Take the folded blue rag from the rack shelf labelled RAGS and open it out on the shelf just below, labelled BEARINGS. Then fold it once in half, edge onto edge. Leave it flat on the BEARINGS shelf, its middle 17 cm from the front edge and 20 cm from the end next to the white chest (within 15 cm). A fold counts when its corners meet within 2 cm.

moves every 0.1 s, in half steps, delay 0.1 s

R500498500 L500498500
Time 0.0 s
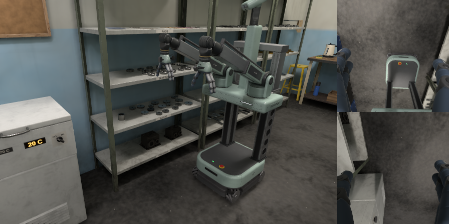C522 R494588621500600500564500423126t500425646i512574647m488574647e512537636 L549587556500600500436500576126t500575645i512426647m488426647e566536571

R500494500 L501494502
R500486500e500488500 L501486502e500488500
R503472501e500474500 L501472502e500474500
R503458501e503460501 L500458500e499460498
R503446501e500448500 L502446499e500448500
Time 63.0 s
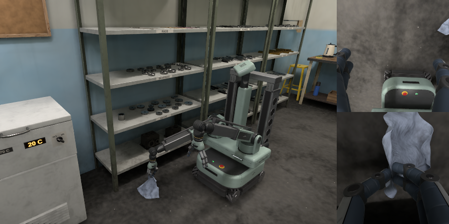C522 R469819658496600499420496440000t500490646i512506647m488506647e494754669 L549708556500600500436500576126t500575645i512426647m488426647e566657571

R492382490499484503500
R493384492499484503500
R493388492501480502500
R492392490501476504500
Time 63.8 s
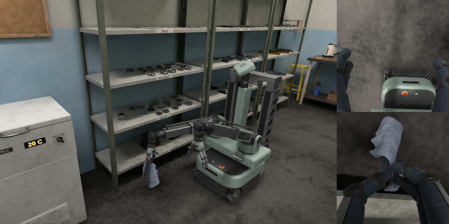C522 R466780655492600497442493419000t500490646i512506647m488506647e494721667 L549708556500600500436500576126t500575645i512426647m488426647e566657571

R488404489503458503500
R489402491501456504500
R488402489502456506500
R489402491504456505500
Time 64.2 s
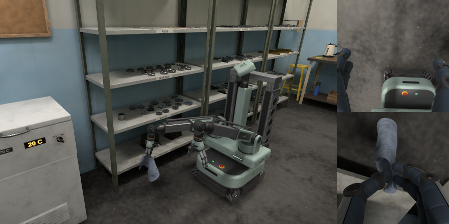C522 R464763653490599496465493406000t500490646i512506647m488506647e493706666 L549708556500600500436500576126t500575645i512426647m488426647e566657571

R488404489504456505500
R491404490504456505500
R491404490502458506500
R491408490501460504500
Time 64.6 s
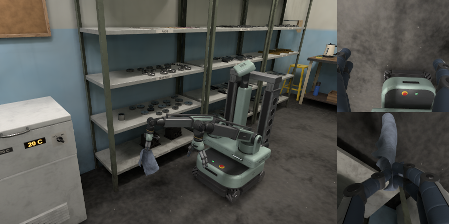C522 R462746651488599496492495400000t500490646i512506647m488506647e492692665 L549708556500600500436500576126t500575645i512426647m488426647e566657571

R492434494501472502500
hold
hold
hold
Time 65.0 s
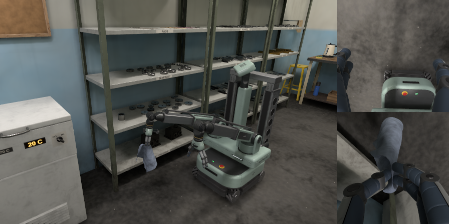C522 R461736650488599494508495400000t500490646i512506647m488506647e490682664 L549708556500600500436500576126t500575645i512426647m488426647e566657571

hold
R502498499
R502494499 L500494500
R502488499e501490497 L500488500e501488502
